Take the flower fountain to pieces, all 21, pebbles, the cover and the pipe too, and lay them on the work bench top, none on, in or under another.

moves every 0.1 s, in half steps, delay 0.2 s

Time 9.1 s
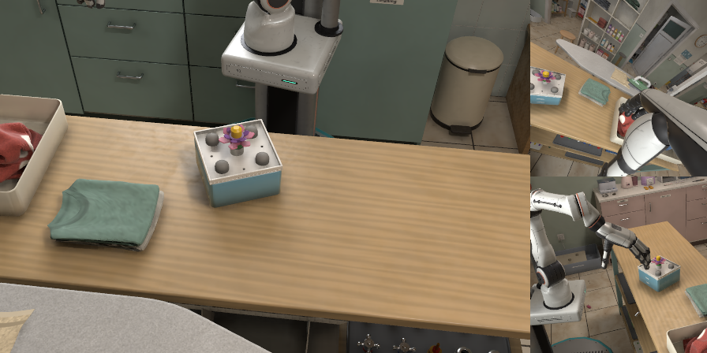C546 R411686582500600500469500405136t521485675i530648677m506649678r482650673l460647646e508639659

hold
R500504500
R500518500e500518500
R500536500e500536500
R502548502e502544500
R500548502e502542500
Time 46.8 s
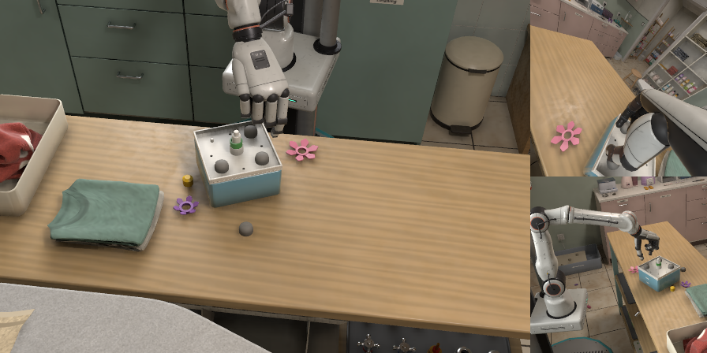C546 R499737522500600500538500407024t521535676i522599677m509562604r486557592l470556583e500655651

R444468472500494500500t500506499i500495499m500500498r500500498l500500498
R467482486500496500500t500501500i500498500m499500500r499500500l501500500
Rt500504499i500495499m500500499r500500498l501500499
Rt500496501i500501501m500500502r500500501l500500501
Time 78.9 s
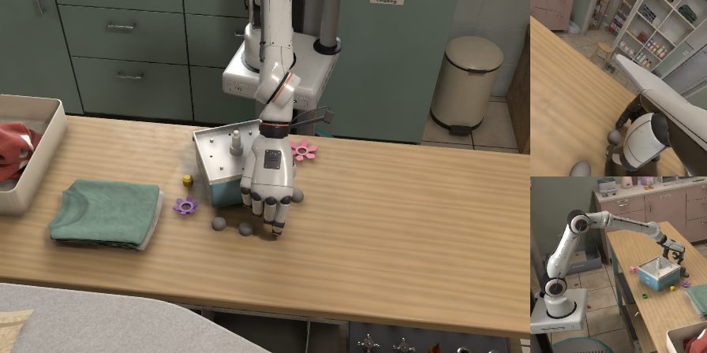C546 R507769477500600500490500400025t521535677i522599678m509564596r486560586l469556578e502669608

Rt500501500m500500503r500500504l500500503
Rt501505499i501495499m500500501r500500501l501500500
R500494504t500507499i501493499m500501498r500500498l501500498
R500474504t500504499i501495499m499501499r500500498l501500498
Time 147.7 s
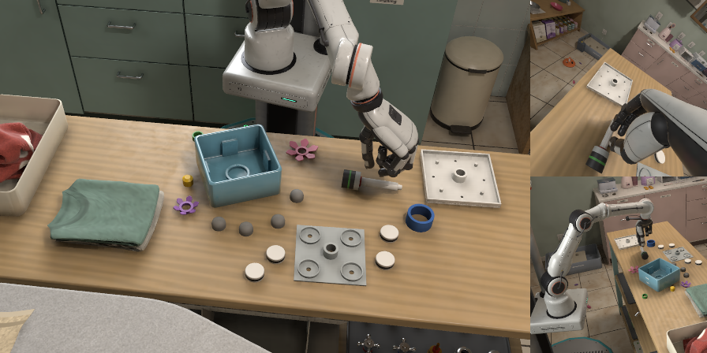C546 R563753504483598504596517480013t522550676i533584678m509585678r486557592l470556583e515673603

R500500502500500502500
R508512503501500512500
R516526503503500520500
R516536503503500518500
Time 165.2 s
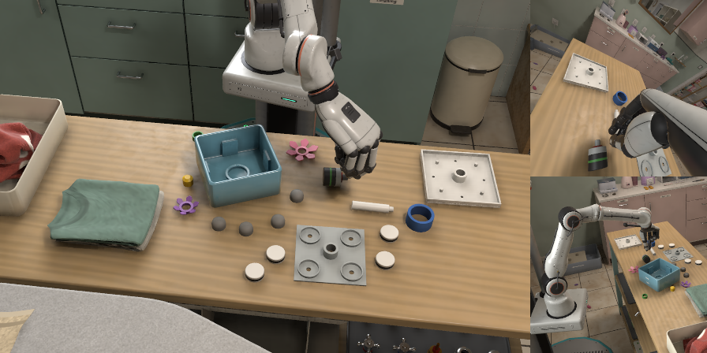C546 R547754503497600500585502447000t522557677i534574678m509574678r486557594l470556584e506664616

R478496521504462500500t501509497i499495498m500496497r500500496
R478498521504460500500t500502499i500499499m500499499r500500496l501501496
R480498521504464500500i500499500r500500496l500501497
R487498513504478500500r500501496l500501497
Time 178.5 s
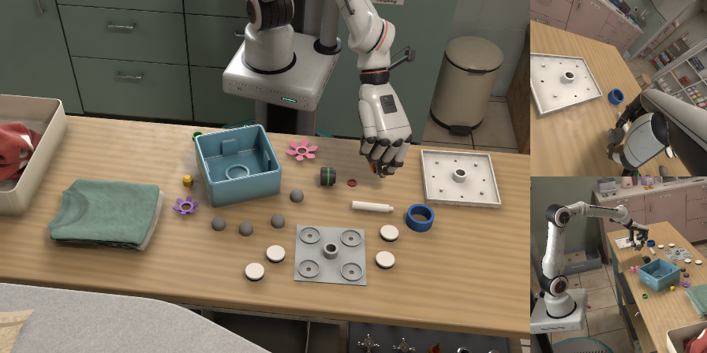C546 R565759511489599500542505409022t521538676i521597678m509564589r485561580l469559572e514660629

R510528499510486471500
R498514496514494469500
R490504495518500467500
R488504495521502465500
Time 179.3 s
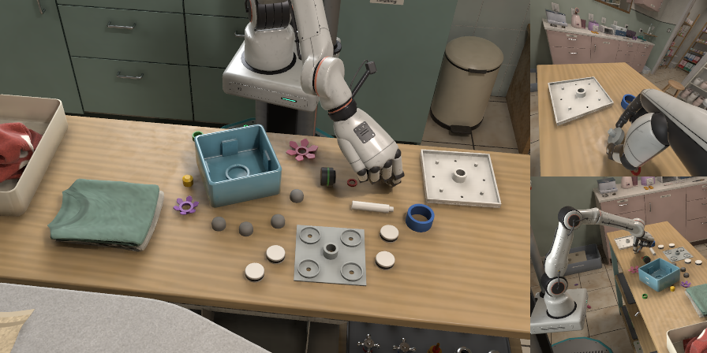C546 R569766510530593520554500416022t521538676i521597678m509564589r485561580l469559572e510665616

R494504500516502477500
R498500502507502490500
R504492506502500496500
R505486508502500496500t499511498
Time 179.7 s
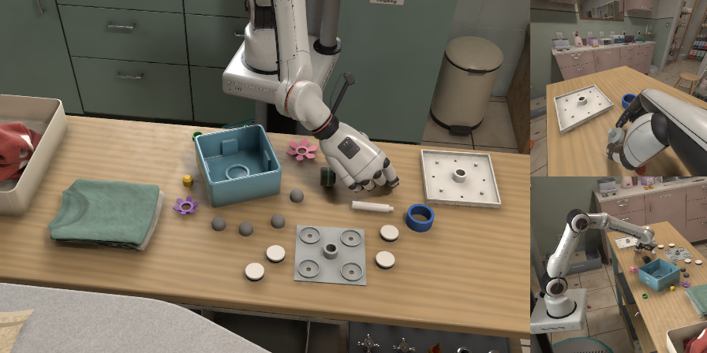C546 R569767509547583530554500416022t521538676i521597678m509564589r485561580l469559572e507669608

R513482511502500496500
R523480518502500496500
R530490522504500494500
R534502525505500492500t502512497i502487497
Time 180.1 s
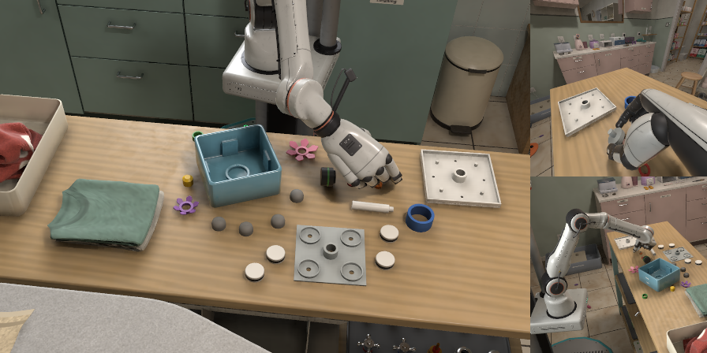C546 R571764511550581532554500416022t520537676i521597678m509564589r485561580l469559572e507669608

R527514520505500492500
R515522515505500492500
R506526506505500492500
R500526504504500494500t501511498i502489498
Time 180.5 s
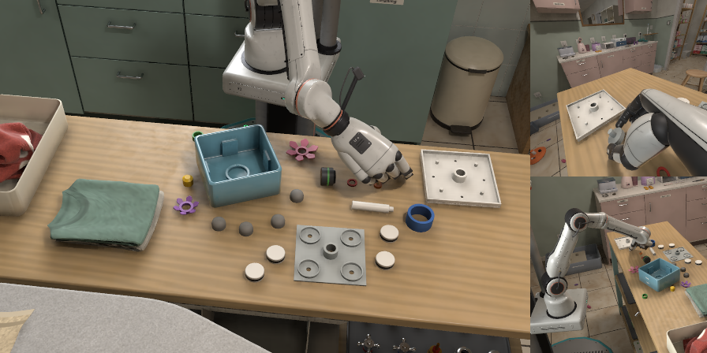C546 R578765515553577534554500416022t520537676i521597678m509564589r485561580l469559572e508668609

R498516502502500496500t501505499i501495499
Rt499500500i499500500
Rt500499500i500501500
Rt499498500i500502500
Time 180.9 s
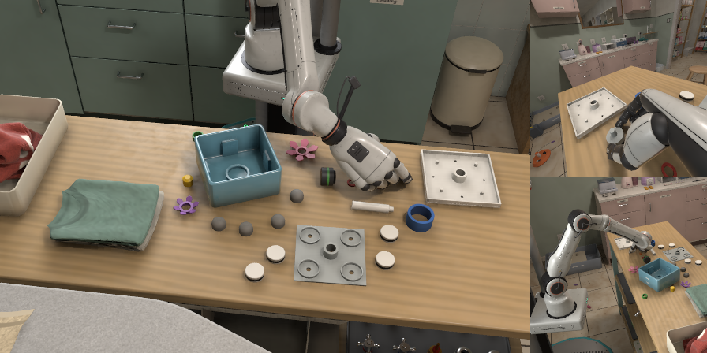C546 R578769516556574536554500416022t521537676i522597678m509564589r485561580l469559572e508671606

Rt499498500i500503500
Rt499496500i500504500
Rt500492500i500506500m500498507r501497504l501498505
Rt500491500i500507500m500499508r501496506l500498504
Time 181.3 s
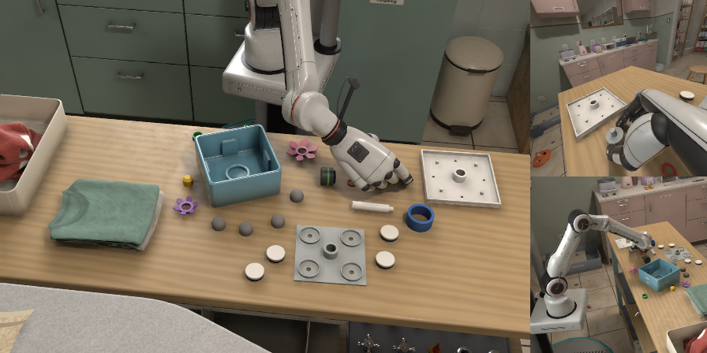C546 R578769516556574536554500416025t521536676i521599678m509564589r485561580l469559572e508671606

Rt500492500i500506500m500499508r501499507l500497508
Rt499495500i499505500m500500509r500499505l500499505
Ri499504501m500499509r499499509l502498506
Rt500502500i500500501l501500505
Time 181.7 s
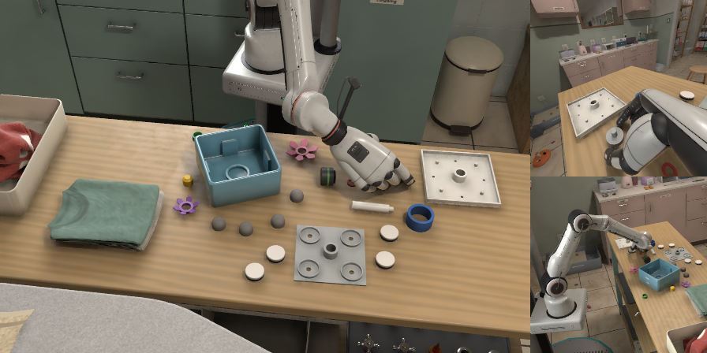C546 R578769516556574536554500416036t522527676i522606678m509562597r486558586l469556579e508671606

Rt500509500i500494500m499500500r500500502l501500502
Rt501514499i501489498m500500495r500500496l501501497
Rt501512499i501488498
R500480504t500504499i500493499m500500495r500500496l501501496
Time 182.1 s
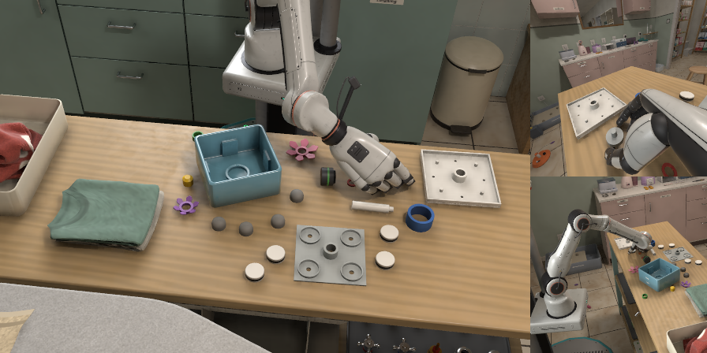C546 R578769516556574536554500416031t521531676i522604678m509562604r486557593l470556584e508671606

R498454504t500501500i500499500m500500497r500500497
R492434503498502504500t500501500i500501500m500500499r500500499l500500499
R482426505495504510500t500501500m500500503r500500502l500499502
R469416508491508515500t500499500i500501500m500500503
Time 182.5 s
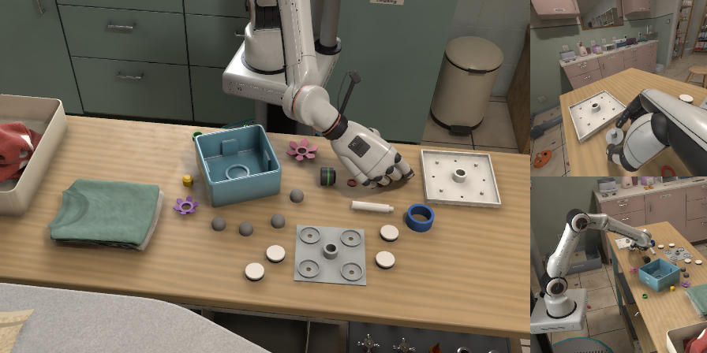C546 R578764516556574536554500416023t522536676i522598677m509562598r486557588l470557579e508669608

R459408511488512521500t500498500i500502500
R453402513486514525500t500497500i500502500
R453402513486512527500t500491500i500507500m500500502r500500502l500500502
R457408513488510525500t500491501i499507501m500500503r500500503
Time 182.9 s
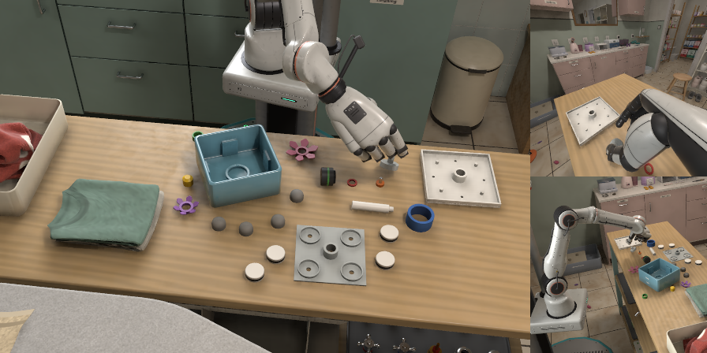C546 R571746517549583526547501412025t522535676i522600677m509561601r486557590l470556581e506662622

R461416511490510523500t500492501i499506501m500500504l500500503
R473444508493506516500l501500502
R488474503t500498500i500501500r500500501
Ri500501500
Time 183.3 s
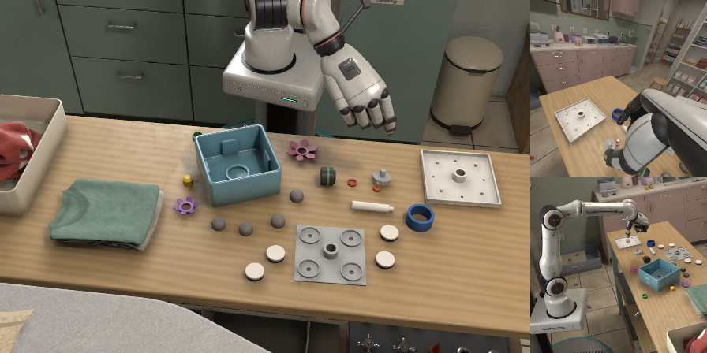C546 R561728519536592515538500408038t521526677i521608678m509561604r486557593l469556584e504657638

hold
hold
hold
R506522496495494508500t500502500i500499500
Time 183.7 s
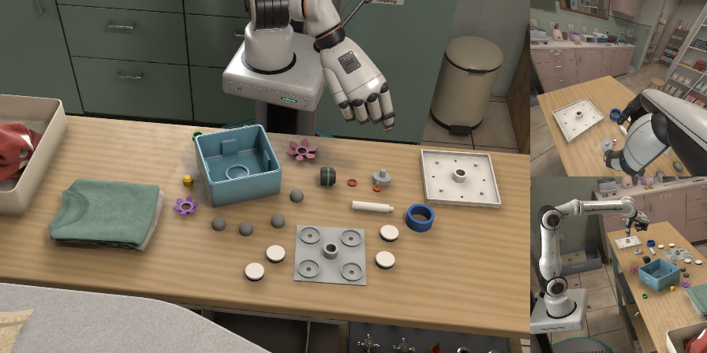C546 R561727519535593515539500408040t521524677i521609678m509561605r486557593l470556584e504657640

R517544491491486515500t500506499i500495499m500500499r500501499l500500499
R525562490488482521500t500502500i500497500m500500501r500501500l500500501
R525566488484480523500t500504500i500496500m500501500l500500499
R527570488484478523500t500499500i500501500m500500501l500500501
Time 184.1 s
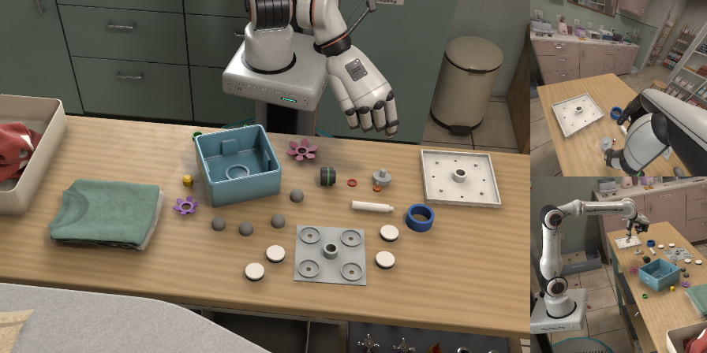C546 R563734517526596513545500411035t521528676i521606678m509561605r486557593l470556584e505657637

R527570486484478525500t500499500r500500501
R525566488484480523500i500501500
R521554489487484517500
R512534495491490509500
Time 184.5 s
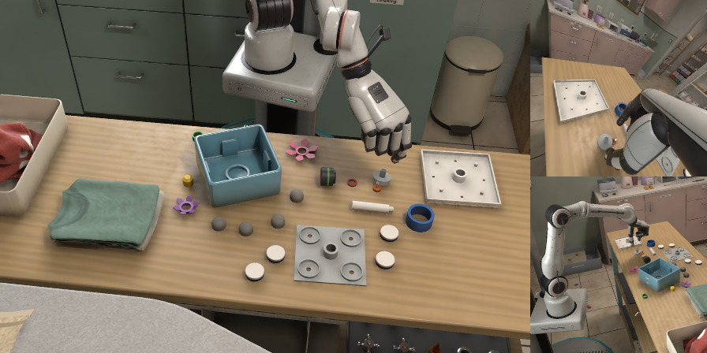C546 R568750513507600505559500419035t521528676i521606678m509561606r486557594l469556585e509659630

R504510500
hold
R498496504498500500500
hold
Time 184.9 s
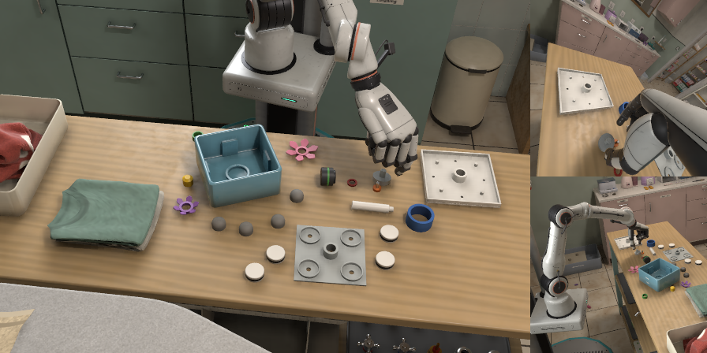C546 R570756512500600501564500423035t521527676i521606678m509561606r486557594l469556585e512661627

hold
hold
R498520498
R496542496
R496550496
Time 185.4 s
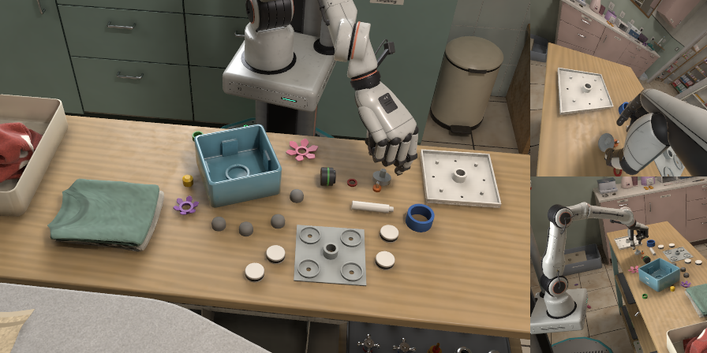C546 R570756512500600500564500423035t521527676i521606678m509561606r486557594l469556585e511660627

R498538500t500503500i500498500
R500530504t500505500i500495500
R500522504
R498512502t500504500i500496500
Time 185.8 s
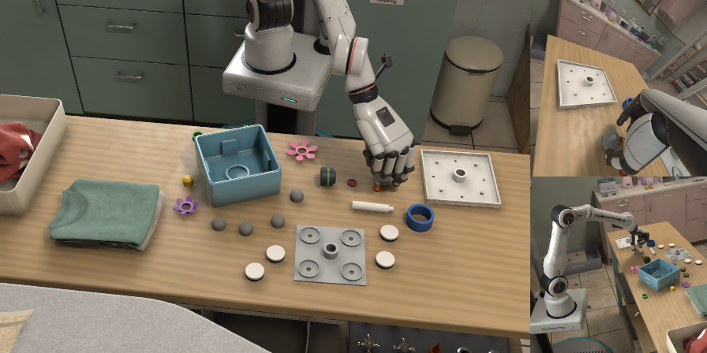C546 R569765511500600500564501423035t521528676i521606678m509561606r486557594l469556585e513662623

Rt500503500i500496500
Rt500503500i500496500
R500500502t500503500i500495500
Rt500504500i500495500
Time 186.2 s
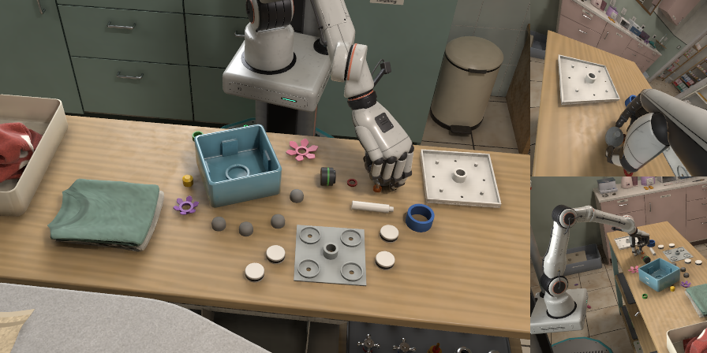C546 R569769511500600500564500423027t521533676i522601678m509561605r486557594l469556585e513662622

Rt500499500i500495500
Rt500502499i500497499m500501499r500500499l501500499
Rt501507498i501493498m500500496r500500496l501500497
Rt501513497i501490497m500499495l501500496
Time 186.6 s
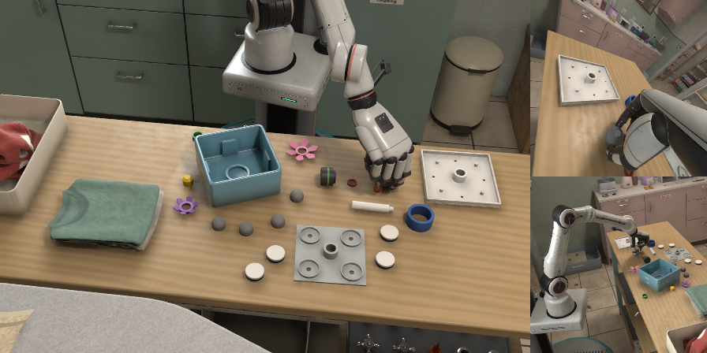C546 R570769511500600500564500423023t521535677i522597678m509561605r486557594l469556585e513662622

Rm500500495r500500496l501501496
R498494502i501490498m500500495r500500496l501501496
R498474502m500500495r500500496
R500454502m500500496r499500496l500501497
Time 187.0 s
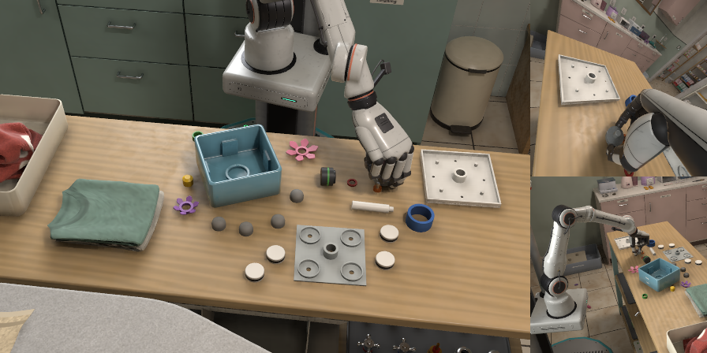C546 R570769511500600500564500423021t522536676i522596678m509561600r486557590l470556581e513662622

R500446504m500500496r499501496l500501497
R501454510m500500496r500501496l500501497
R505466518m500500496r500501496l500501497
R506480525
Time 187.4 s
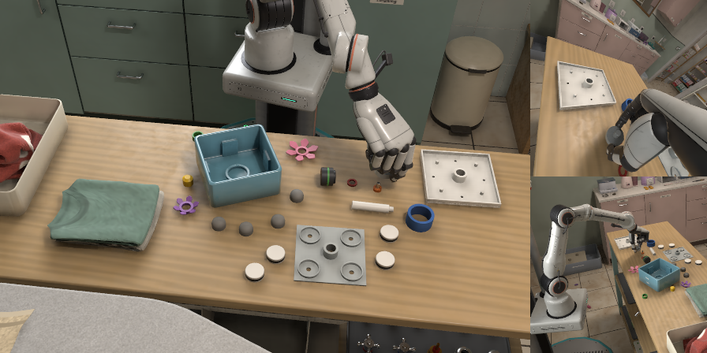C546 R570762511500600500564500423021t522536676i522596678m509562595r486557585l470558577e512661625

R508508529m500502498r499501497l500501497
R508534531
R508544527i501489497m500502498r500502499
R505540520
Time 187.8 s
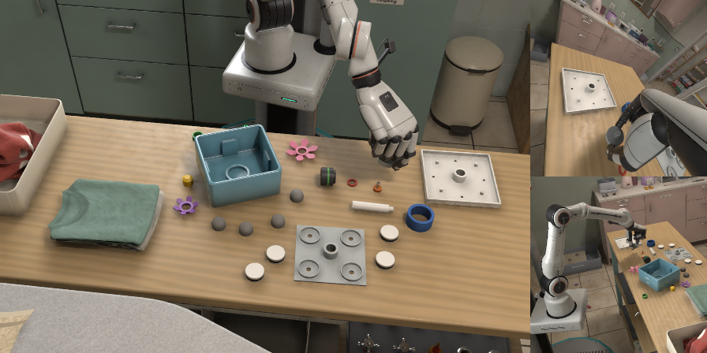C546 R571758515500600500564500423022t522536676i522596678m509562591r486558581l469559574e511660629

R501532512r500502499
R500526506t500508499i501492499
R500512502t500503500i500497500r499500500
Rt500499500i500501500r500499500
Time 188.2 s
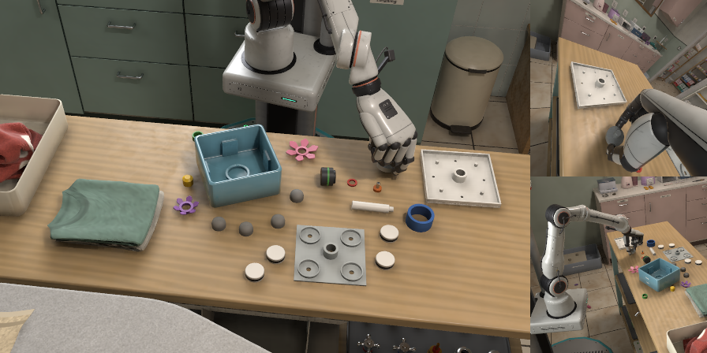C546 R572767520500600500564500423023t522536676i521596677m509564589r486560580l469559572e512660629

Ri500501500
Rt500498500i500502500
R498498502t500498500i500502500
Rt500494500i500507500m500499503r500499502l500499502
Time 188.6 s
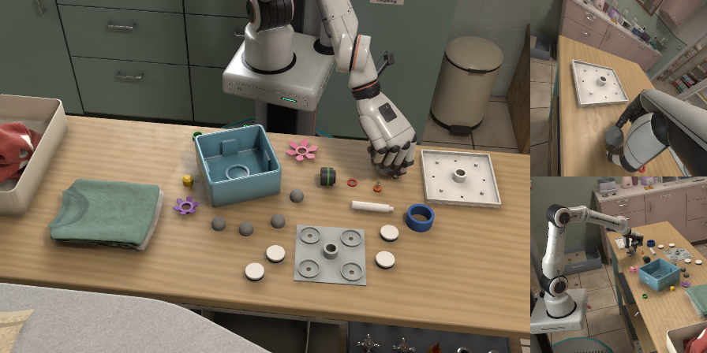C546 R573769520500600500564500423025t521534676i521597678m509564589r486560580l469559572e512660629

Rt500494500i500509500m500499508r500498506l500499504
Ri500507500m500499508r500499505l500498504
Ri500503500m500500509r500499509l501498508
Rt500499500m499500508l501499505
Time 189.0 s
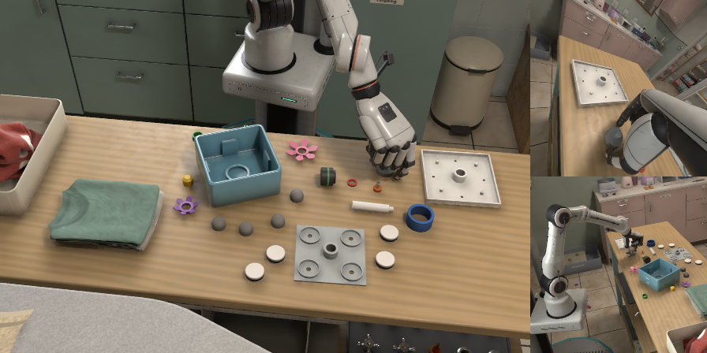C546 R573769520500600500564500423034t521528676i521605678m509563594r486558583l469558575e512660629

Rm499499507r500499506l501500504
Rl500500502
Rr500500503l500500502
Rm500500501l500500502
